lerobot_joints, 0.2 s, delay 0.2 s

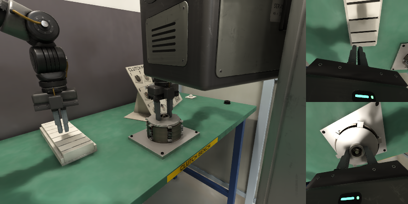R joints 92 -9 -112 114 -69 -7 23, 338 18 94, 0 0 -100, 13 -99 0, 43. L joints 101 56 -125 131 -66 -11 -20, 371 361 112, 0 0 -100, 0 -100 0, 6. Torso joints 831. Base. Camera -177 302 328, 87 -40 -29, -43 -90 -4
{"right_j1.pos": 92.0, "right_j2.pos": -8.9, "right_j3.pos": -112.1, "right_j4.pos": 113.8, "right_j5.pos": -68.5, "right_j6.pos": -7.1, "right_j7.pos": 23.3, "right_grip.pos": 39, "left_j1.pos": 101.5, "left_j2.pos": 56.3, "left_j3.pos": -124.9, "left_j4.pos": 130.6, "left_j5.pos": -66.4, "left_j6.pos": -11.4, "left_j7.pos": -20.0, "left_grip.pos": 5, "t1.pos": 830.7, "forward.pos": 0.0, "left.pos": 0.0, "turn_left.pos": 0.0}

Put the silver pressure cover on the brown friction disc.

{"right_j1.pos": 90.7, "right_j2.pos": -9.1, "right_j3.pos": -113.0, "right_j4.pos": 112.8, "right_j5.pos": -68.1, "right_j6.pos": -8.1, "right_j7.pos": 22.5, "right_grip.pos": 30, "left_j1.pos": 101.5, "left_j2.pos": 56.3, "left_j3.pos": -124.9, "left_j4.pos": 130.6, "left_j5.pos": -66.4, "left_j6.pos": -11.4, "left_j7.pos": -20.0, "left_grip.pos": 7, "t1.pos": 830.7, "forward.pos": 0.0, "left.pos": 0.1, "turn_left.pos": 0.0}
